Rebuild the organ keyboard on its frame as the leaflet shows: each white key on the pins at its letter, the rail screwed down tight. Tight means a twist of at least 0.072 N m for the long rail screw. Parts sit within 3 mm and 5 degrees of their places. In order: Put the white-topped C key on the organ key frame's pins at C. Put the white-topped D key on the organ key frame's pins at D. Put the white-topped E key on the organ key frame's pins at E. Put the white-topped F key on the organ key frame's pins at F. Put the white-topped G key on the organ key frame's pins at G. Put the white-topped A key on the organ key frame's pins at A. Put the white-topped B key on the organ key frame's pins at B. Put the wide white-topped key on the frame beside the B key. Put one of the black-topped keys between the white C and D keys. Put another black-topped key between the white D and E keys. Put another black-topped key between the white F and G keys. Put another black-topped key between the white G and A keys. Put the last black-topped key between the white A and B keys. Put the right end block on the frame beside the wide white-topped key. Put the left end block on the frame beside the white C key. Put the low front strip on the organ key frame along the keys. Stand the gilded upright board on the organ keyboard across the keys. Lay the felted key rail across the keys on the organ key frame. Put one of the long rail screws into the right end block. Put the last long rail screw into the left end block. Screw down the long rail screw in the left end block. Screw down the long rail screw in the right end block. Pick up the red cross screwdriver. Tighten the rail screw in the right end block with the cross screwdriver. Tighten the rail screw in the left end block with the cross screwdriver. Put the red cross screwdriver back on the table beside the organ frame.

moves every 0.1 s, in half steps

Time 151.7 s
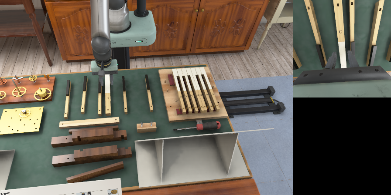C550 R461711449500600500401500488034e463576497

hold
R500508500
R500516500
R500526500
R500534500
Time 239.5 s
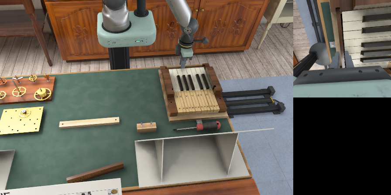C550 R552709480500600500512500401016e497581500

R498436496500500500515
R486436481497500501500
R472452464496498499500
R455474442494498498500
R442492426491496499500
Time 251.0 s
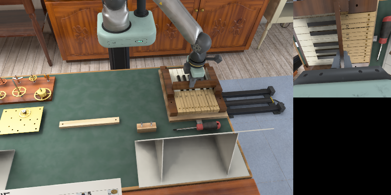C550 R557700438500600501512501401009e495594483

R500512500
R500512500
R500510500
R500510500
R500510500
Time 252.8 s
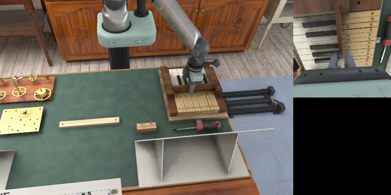C550 R557706438501600501512501401016e496597481

R500490500501500503500
R500478500
R492462497499500502500
R476450493500500500526
R451458486500500500500
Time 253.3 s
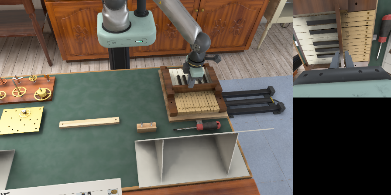C550 R555698438500600501512501401025e493593484

R427480476
R413494472
R404498471
R402500469
R402500469
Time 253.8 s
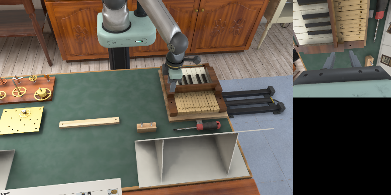C550 R531695430500600501512501401042e479587485

R404500471
R404500471
R402500469
R402500469500502500500
R402500469
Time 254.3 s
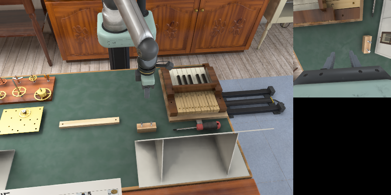C550 R504695421500600501511501401042e465586485

R402502469
R402502469
R404500471
R404500471
R404500471
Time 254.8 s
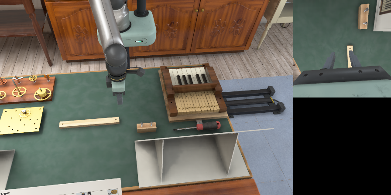C550 R477695412500600501511501401042e453588484

R402500469498500499500
R402500469
R402502469
R405506469
R412524473
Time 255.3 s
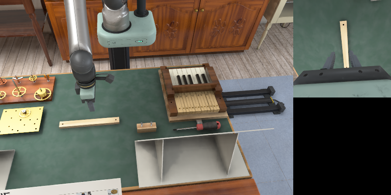C550 R450696403500600500511500401042e441594482

R424544477
R451564483
R474574492
R489560498
R497536501
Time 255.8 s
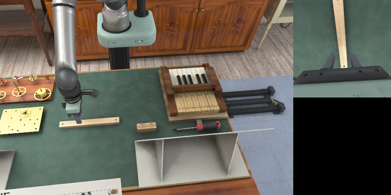C550 R437712399500600501511501401042e434605475

R502516501
hold
hold
R500500500
hold
R500508500
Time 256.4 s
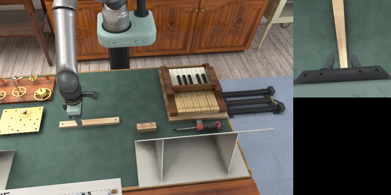C550 R438714399500600500511500401042e434605475

R500514500
R501524498
R498532499
R498530499
R500520500
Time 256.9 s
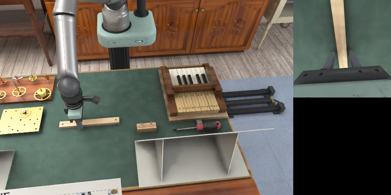C550 R438720399500600500511500401042e434609472

R500512500
hold
hold
R500498500500500500460
R500500500500500500460
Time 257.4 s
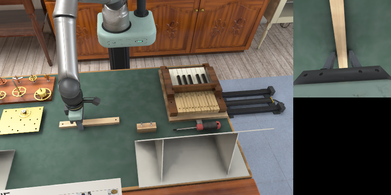C550 R437722399500600500511500401037e434610472

R500500500500500500463
hold
R500498500
R500488500
R500474500
R500448500
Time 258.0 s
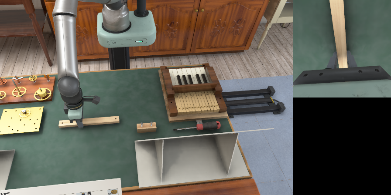C550 R438719399500600500511500401027e434608473

R500424500e499464526
R506410502e501458530
R515412503
R539434507
R566460514
